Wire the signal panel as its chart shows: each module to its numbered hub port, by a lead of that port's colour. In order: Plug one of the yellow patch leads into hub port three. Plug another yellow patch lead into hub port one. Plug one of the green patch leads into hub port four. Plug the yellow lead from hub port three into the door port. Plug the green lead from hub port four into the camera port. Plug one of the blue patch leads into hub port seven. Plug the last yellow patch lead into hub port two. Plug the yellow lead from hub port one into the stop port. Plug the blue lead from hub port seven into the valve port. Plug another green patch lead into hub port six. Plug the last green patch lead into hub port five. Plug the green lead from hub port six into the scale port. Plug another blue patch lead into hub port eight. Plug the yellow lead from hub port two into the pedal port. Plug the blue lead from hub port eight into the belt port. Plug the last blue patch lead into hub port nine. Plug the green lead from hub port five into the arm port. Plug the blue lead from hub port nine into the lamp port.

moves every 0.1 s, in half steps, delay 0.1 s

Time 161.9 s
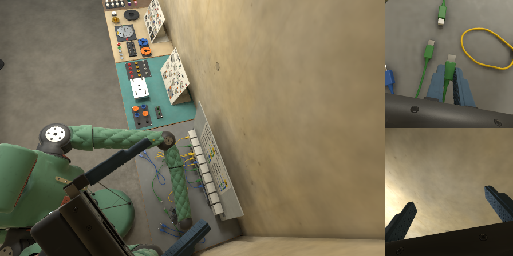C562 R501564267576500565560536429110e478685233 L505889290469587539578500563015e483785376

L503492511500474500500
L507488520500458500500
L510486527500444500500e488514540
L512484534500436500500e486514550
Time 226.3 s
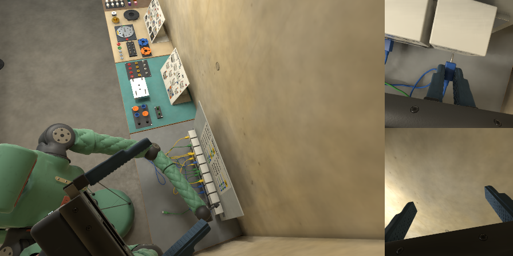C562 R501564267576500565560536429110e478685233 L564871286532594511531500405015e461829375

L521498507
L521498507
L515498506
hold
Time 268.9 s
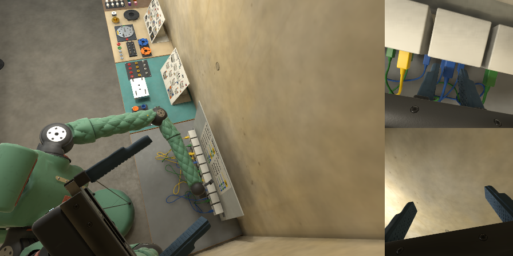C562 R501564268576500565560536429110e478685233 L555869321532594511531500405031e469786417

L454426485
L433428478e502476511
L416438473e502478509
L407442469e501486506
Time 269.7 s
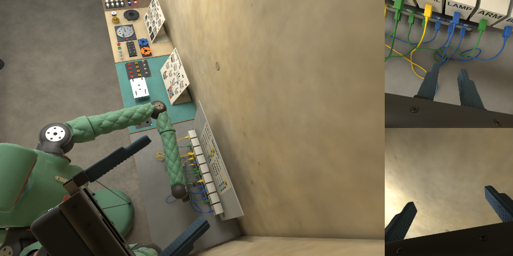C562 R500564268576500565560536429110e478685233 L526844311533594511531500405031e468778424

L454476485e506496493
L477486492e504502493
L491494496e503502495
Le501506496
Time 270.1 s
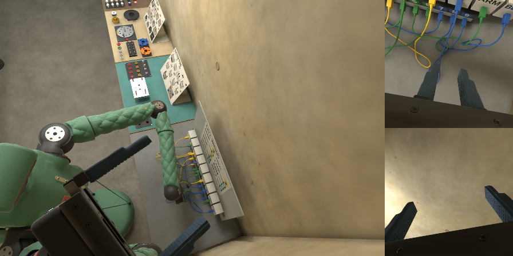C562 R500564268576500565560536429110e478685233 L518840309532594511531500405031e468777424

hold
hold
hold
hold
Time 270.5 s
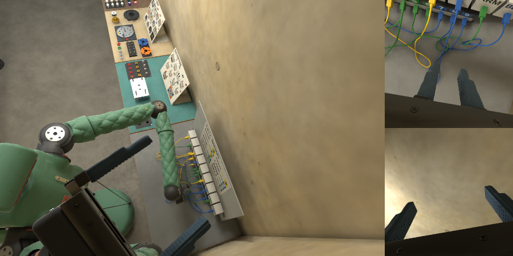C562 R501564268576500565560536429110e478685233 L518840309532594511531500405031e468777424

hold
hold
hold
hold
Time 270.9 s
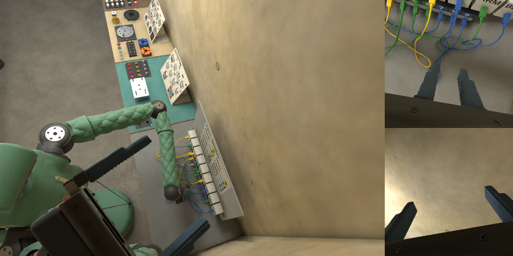C562 R500564268576500565560536429110e478685233 L518840309532594511531500405031e468777424

hold
hold
hold
hold
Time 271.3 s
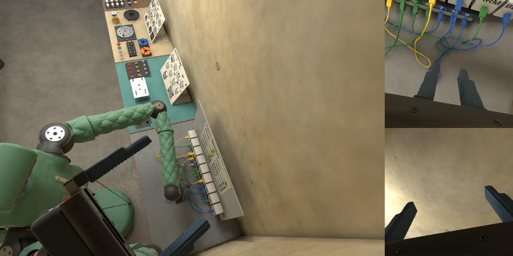C562 R500564268576500565560536429110e478685233 L518840309532594511531500405031e468777424

done
